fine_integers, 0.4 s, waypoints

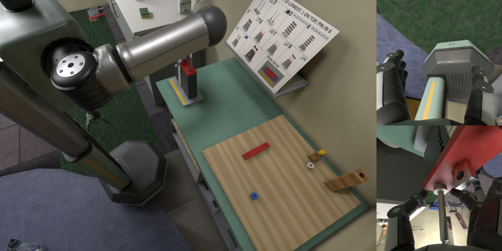R 564 16 1051, -17 46 -87, -95 -30 2, 44, tips 0 -32 145, 23 99 132, 0 30 146, -23 102 130. L -22 363 471, -17 -12 -98, 96 -25 -13, 126, tips 0 76 145, 23 -74 147, 0 -74 147, -23 -74 147. Base. Camera 37 -636 1701, 34 38 -86, 76 -65 2
56387,1641,105132,-22533,16603,6026,4422,0,-3207,14474,2303,9949,13199,0,2985,14640,-2303,10218,12961,-2178,36328,47056,-24540,-19218,3251,12610,0,7572,14487,2303,-7405,14655,0,-7406,14654,-2303,-7407,14654,0,0,0

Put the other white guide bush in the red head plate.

56580,820,106626,-22530,16599,6025,4420,0,-3171,14481,2303,10283,12858,0,2997,14633,-2303,10255,12926,-2185,36310,47046,-24534,-19215,3259,12610,0,7575,14486,2303,-7408,14653,0,-7408,14653,-2303,-7408,14653,-6,-2,-1
